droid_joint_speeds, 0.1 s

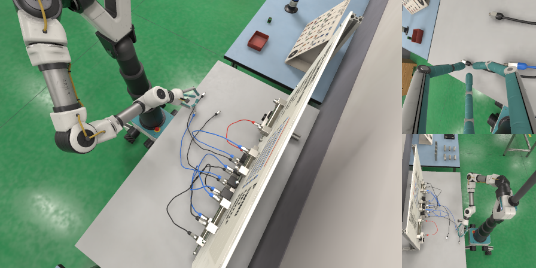R joints 44 38 -115 110 -18 -25 -117, 325 118 57, 23 71 -67, -20 -64 -75, 18, tips 0 -16 199, 13 8 200, -13 8 200. Torso joints 528. Base. Camera 709 -396 1038, -22 33 -92, 81 59 2

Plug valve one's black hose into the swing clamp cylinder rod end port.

[0.00, 0.00, 0.00, 0.00, 0.00, 0.00, 0.00, 0.90, 0.000, 0.000, 0.000, 0.000, 0.000, 0.000, 0.000, 0.000, 0.000, 0.000, 0.000, 0.000, 0.00]
